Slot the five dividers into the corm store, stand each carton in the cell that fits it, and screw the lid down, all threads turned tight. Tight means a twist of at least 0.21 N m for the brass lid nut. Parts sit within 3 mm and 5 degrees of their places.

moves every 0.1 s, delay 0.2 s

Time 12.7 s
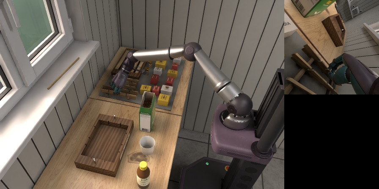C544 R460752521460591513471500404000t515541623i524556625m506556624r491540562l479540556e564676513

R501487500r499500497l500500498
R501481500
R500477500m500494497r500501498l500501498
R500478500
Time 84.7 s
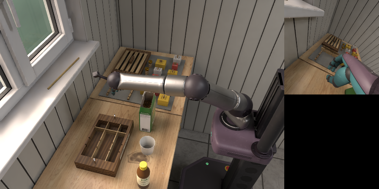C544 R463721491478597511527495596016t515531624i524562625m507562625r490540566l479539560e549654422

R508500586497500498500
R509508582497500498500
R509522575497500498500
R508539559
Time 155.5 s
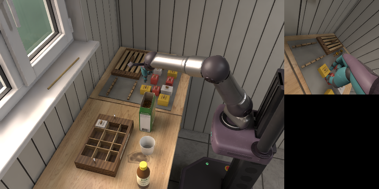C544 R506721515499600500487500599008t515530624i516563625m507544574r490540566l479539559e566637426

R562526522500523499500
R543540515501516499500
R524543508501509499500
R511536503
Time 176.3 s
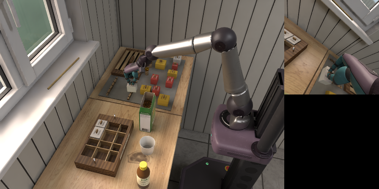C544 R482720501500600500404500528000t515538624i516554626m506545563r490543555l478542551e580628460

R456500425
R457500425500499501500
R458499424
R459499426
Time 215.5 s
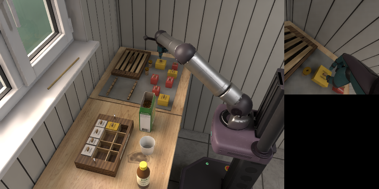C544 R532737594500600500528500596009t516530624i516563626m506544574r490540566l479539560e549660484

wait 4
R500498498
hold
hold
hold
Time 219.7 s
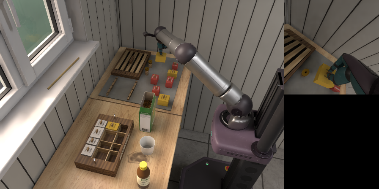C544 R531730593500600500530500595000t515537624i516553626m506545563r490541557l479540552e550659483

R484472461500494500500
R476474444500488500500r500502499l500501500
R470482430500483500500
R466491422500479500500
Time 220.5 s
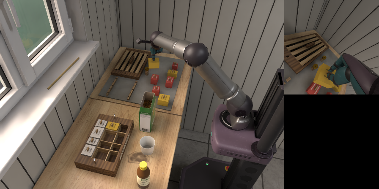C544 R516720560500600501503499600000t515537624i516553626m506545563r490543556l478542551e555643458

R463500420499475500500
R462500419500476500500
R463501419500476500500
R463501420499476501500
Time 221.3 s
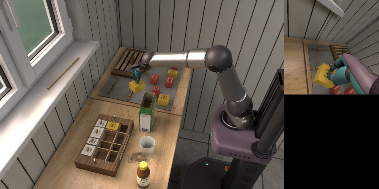C544 R489721507500600500448500585000t515537624i516553626m506545563r490543556l478542551e570632436

R465497420499475500500
R465498419499475501500
R466500420499476501500
R466499420500476501500
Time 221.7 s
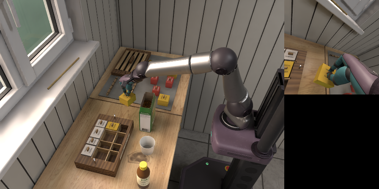C544 R477720480500600500426500567000t515537624i516553626m506545563r490543556l478542551e573632431

R465499419500476500500
R466504424499477500500
R470515433499479500500
R478524451499484501500
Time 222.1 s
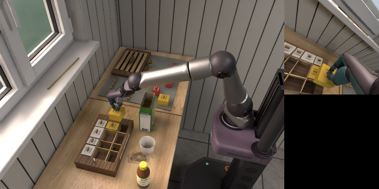C544 R464720453500600500410500544000t515537624i516553626m506545563r490543556l478542551e571633428

R487528470499490501500
R495523487t503512496i502489496
hold
R501505500
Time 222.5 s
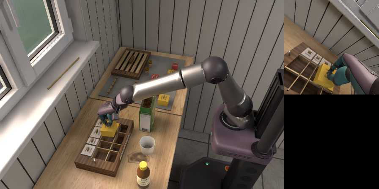C544 R456728436500600500404500527000t515537624i516553626m506545563r490543556l478542551e565638426

hold
hold
hold
hold
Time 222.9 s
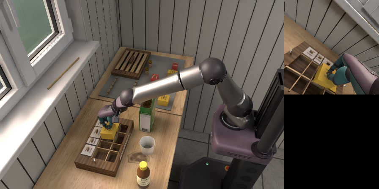C544 R456730436499600499404500527000t515537624i517553626m506545563r490543556l478542551e563639426

hold
hold
R502499502
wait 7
R501499501501500501500
R501500502501501502500
R501501502501502503500
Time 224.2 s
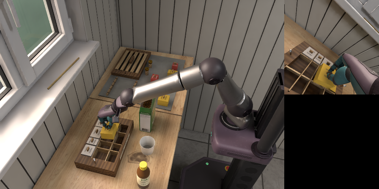C544 R456730436499600499404500527000t515537624i517553626m506545563r490543556l478542551e563639426

R501502502501503503500
R501502501501503503500
R501502500501503503500
R501502500501503504500
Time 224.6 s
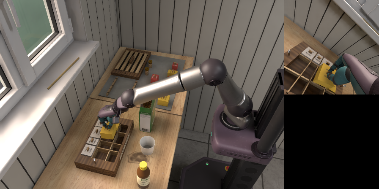C544 R456731437497600500404497528000t515537624i517553626m506545563r490543556l478542551e563639424

R501502501501503504500
R501505501501503503500
R501507501501502502500
R501510500
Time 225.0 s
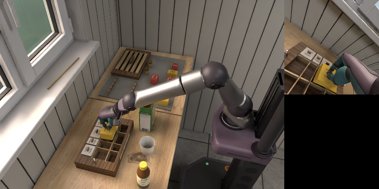C544 R456732437494600502405493531000t515537624i517553626m506545563r490543556l478542551e564640421

R501511501500501501500
R501508501
hold
hold
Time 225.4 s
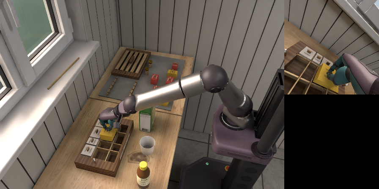C544 R456735437491600503406491533000t515537624i517553626m506545563r490543556l478542551e563642418

hold
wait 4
R501506500
R501513500
R501520500
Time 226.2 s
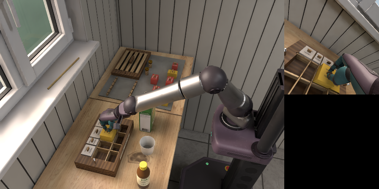C544 R456737437491600503406491534000t515537624i517553626m506545563r490543556l478542551e563642418

R501520501t502510497i501491497
R502513501t501503499i501497499
Rt500499500i500501500
Rt500497500i500503500
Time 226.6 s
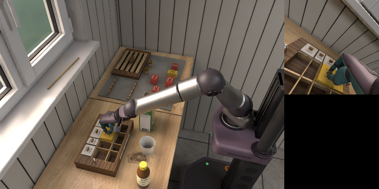C544 R455742436491600503406491534000t515537624i516553626m506545563r490543556l478542551e560645417

Rt500495500i499505500
Rt500486500i498518500m500498503r500498503l501498502
Ri499514499m500499507r500496505l500499503
Rt500488500i499508499m500499505r500499505l501498506
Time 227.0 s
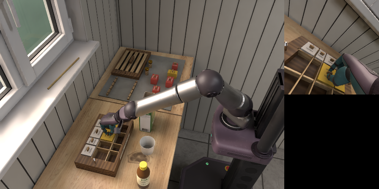C544 R456744437491600503406491534001t515534624i516556626m507545563r490543556l478542551e560645416

Rt500492500m500500503r500499503l500499503
Rm500500502r500500502l501498503
Rr500500502l501499503
Rm500500502r500500502
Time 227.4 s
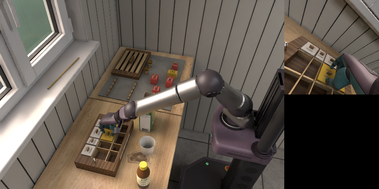C544 R456744437491600503406491534018t515523624i515569625m507543569r490541561l478540555e560645416

R502499500t500499500m500500502r500500502l500500502
R502491501m500500502r500500502
R503480503t500501500m500500502r500500502
R508464512t500503500m500500502r500500502
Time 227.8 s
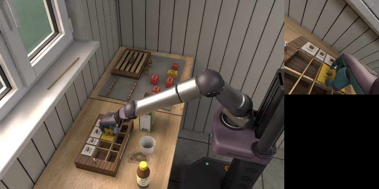C544 R456744437491600503406491534021t515520624i515569625m507543571r490541564l479539559e560645416

R515453522t500505500i500499500m500501502
R523449539
R528453553500499499500t500504500i500498500
R530466566500499498500t500499500
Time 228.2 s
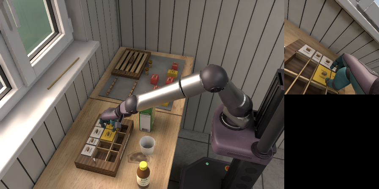C544 R458734439491600503406491534018t515522624i515568625m507543573r490540566l479539559e565640420

R531479573499499497500t501504500i501494499m499500499r500500499l500501499
R532490577499499497500t500503500i500499500m499500501r500499500l500500501
R532494578499499497500t500503500i500497500m499500500r500500499l501500500
R534496577499499498500t499502500i499501500m500500501r500500501l500500501
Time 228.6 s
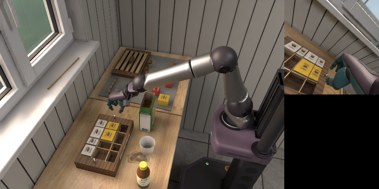C544 R466722456492600503406492533016t515525624i515567625m507544574r490540566l479539559e574630435

R535498575499499498500t500502499i500497499r500501500
R537499575499499498500t500502500i499500500r500500501
R538500576499499497500t500502500i500497500r500500499l500500499
R540499575t500501501i500500501r500499500l501500500e513500533
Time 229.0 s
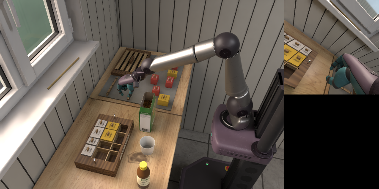C544 R478721484496600501405495532010t515529624i515564625m506544574r490540566l478539560e580626451

R542499573500499498500t500502499i500497499r500500499l501500499
R546498570500499499500t500499500i500501500r500500501l500500501
R551498568500499499500t500500501
R556499566500499499500t500499501i500501501
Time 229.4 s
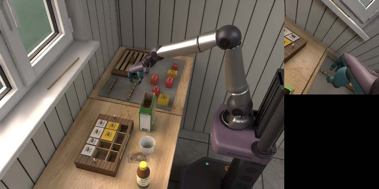C544 R491721509498600500405498531008t515530624i515563625m506544574r490540566l479539559e585626463

R560499563500499499500
R563500560
R565501558500499500500
R565502556
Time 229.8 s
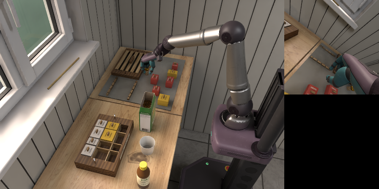C544 R509720531500600500405500530008t515530625i515563626m506544574r490540566l478539560e591626471

R564502555500499500500
R564505554
R562510552
R550525542500499500500
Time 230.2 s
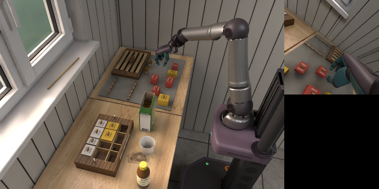C544 R531721550499600500404499529008t515530625i515563626m506544574r490540567l478539560e598627479

R535538529
R517542514
R507535505
R501521500
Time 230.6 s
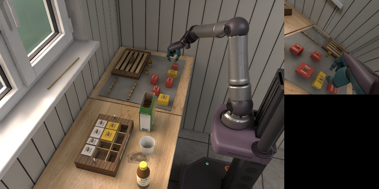C544 R548728565499600500404499528008t515530625i515563626m506544574r490540567l478539560e602631490

R500510499
hold
hold
hold
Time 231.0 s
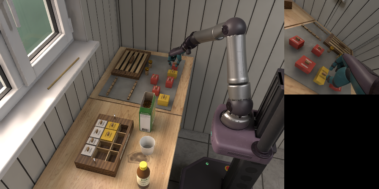C544 R550737567500600500404500528008t515530625i515563626m506544574r490540567l478539560e602635495

hold
hold
R500499498
R500499497
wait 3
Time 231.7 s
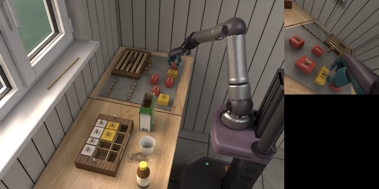C544 R550737566500600500404500528008t515530625i515563626m506544574r490540567l478539560e602635495

hold
R500504498500501500500
R500510497500502500500
R500517497
R500520497
R501519498
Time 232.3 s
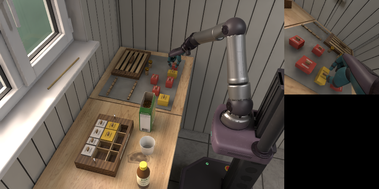C544 R550739566500600500404500529008t515530625i515563626m506544574r490540567l478539560e602635495

R501517499
R501511499
hold
hold
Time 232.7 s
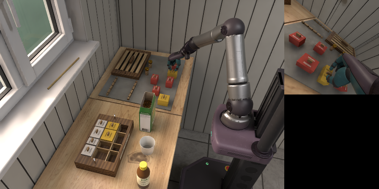C544 R549745566500600500404500530008t515530625i515563626m506544574r490540567l478539560e602637498

Rt500506500i501494500
hold
Ri501493500
Rt500505500i500494500
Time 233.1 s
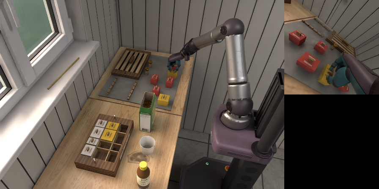C544 R549747566500600500404500530007t515531625i516562626m506544574r490540567l478539560e602637499

Rt500505500i500494500
Rt500505500i501494499
Rt500503499i501494498r500500499l501500499
Rt500507497i501491497m500500498r500500498l501500498
